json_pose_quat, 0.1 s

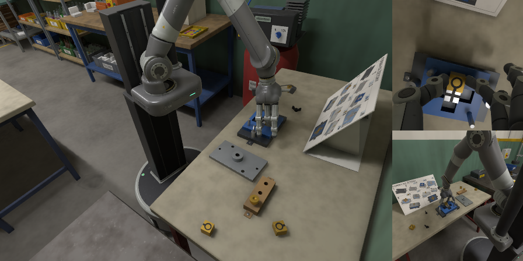R 475 272 66, 20 5 -98, 42 -91 4, 27, tips 0 -27 175, 30 95 176, 0 23 178, -30 95 176. Base. Camera 907 -425 725, -62 43 -66, 64 76 -10
{"arm": {"position": [0.475, 0.272, 0.066], "rotation": [0.000, -0.971, -0.214, -0.106], "gripper": 0.027, "thumb": [0.000, -0.027, 0.175], "index": [0.030, 0.095, 0.176], "middle": [0.000, 0.023, 0.178], "ring": [-0.030, 0.095, 0.176]}, "base": [0.000, 0.000, 0.000]}

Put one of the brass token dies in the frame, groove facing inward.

{"arm": {"position": [0.474, 0.271, 0.061], "gripper": 0.012, "thumb": [0.000, -0.008, 0.169], "middle": [0.000, -0.004, 0.166]}}
